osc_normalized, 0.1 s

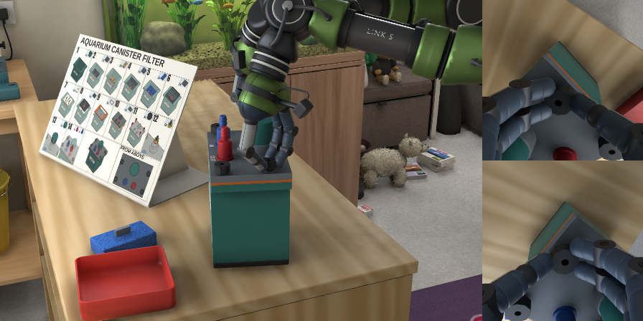R 638 -104 211, -7 13 -99, -74 66 13, 16, tips 0 -17 144, 12 15 145, -12 17 146. L 627 75 208, -6 -14 -99, 70 70 -14, 12, tips 0 14 143, 12 -15 145, -12 -16 145. Base. Camera 666 1128 672, 0 -92 -40, -100 0 -2

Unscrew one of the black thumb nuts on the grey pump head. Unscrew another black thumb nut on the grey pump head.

[0.006, 0.005, 0.000, 0.001, 0.000, 0.287, 1.00, 0.000, 0.020, -0.013, 0.000, -0.013, -0.007, 0.000, -0.013, -0.006, -0.006, -0.003, 0.000, -0.002, 0.002, 0.298, 1.00, 0.000, 0.000, 0.000, 0.000, 0.000, 0.000, 0.000, 0.000, 0.000, 0.000, 0.000, 0.000]
